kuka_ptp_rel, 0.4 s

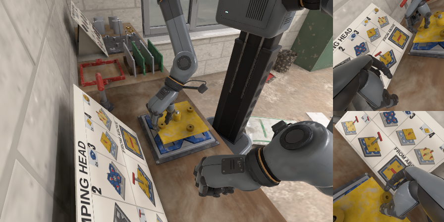R joints 98 19 -123 87 53 -49 119, 613 58 862, 1 -1 -100, 100 -7 1, 17, tips 16 23 124, 25 69 125, 6 45 63, -14 42 56. L joints 70 58 -101 44 -22 52 95, 685 327 914, 0 0 -100, -57 82 0, 24, tips 17 -19 124, 26 -74 125, 6 -44 75, -13 -41 66. Torso joints 689. Camera 907 402 1324, -51 -55 -66, -75 66 2

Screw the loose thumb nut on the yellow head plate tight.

R: PTP_REL {A1 -0.57, A2 5.99, A3 -5.96, A4 -3.88, A5 -14.97, A6 34.94, A7 -24.66}
R: GRIP(18.4)
R: SET_middle({middle_x 0.0, middle_y -1.3, middle_z 7.5})
R: SET_ring({ring_x -0.1, ring_y -1.0, ring_z 5.1})
L: PTP_REL {A1 -0.16, A2 -0.06, A3 0.06, A4 -0.12, A5 0.09, A6 -0.01, A7 -0.16}
L: GRIP(24.0)
SET_torso({t1 1.1})
